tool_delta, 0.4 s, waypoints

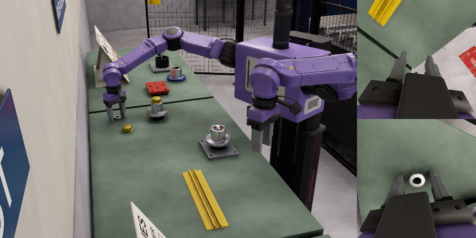R -314 749 1580, 1 100 0, 73 0 68, 55. L 219 554 946, 0 100 0, 67 0 74, 42. Base. Camera 766, -2 44 90, 100 4 0

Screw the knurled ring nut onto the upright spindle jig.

R500500500500500500466 L501501500500499501500 B500500500
